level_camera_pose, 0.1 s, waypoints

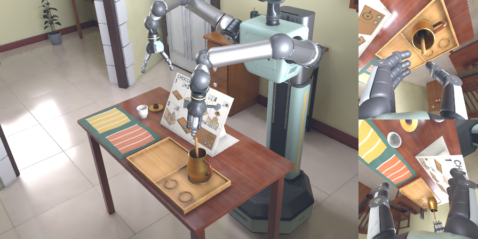R -178 804 1789, 2 98 -18, 99 0 12, 126, tips 0 -75 145, 23 74 147, 0 74 147, -23 74 147. L -6 862 1285, -17 99 3, -7 2 -100, 32, tips 0 25 145, 23 -24 147, 0 -24 147, -23 -24 147. Base. Camera 1883, -4 53 84, 100 8 0
R456701697502598482599500512126t500500500i500500500m500500500r500500500 L498716571483599503493502400032t500500500i500500500m500500500r500500500 B500500500

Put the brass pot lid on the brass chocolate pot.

R455701697502598483599500511126 L493717582483598504492503400038t500503500i500498500m500498500r500498500 B500501500
